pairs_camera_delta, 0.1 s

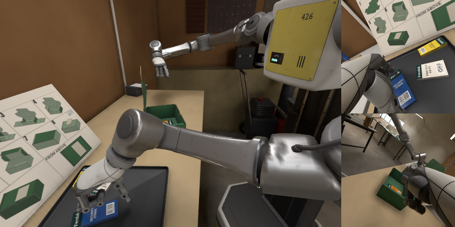R -41 -187 960, 9 98 20, 16 19 -97, 0, tips 30 105 101, 29 155 105, 5 37 83, -10 34 77. L -171 226 418, 2 91 42, 97 -12 23, 70, tips 9 9 133, 17 -108 136, 6 -47 81, -10 -42 73. Camera 1263, -4 -90 -43

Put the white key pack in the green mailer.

R: position x=+0 y=+0 z=+0 grip=+1 thumb thumb_x=+0 thumb_y=+0 thumb_z=+0 index index_x=+0 index_y=+0 index_z=+0 middle middle_x=+0 middle_y=+0 middle_z=+1 ring ring_x=+0 ring_y=+0 ring_z=+0 | L: position x=-1 y=-1 z=+2 rotation rx=+0.0 ry=+0.9 rz=+0.4 grip=-6 thumb thumb_x=+1 thumb_y=-6 thumb_z=+1 index index_x=+0 index_y=+1 index_z=+0 middle middle_x=+0 middle_y=+0 middle_z=+0 ring ring_x=-1 ring_y=-2 ring_z=-2
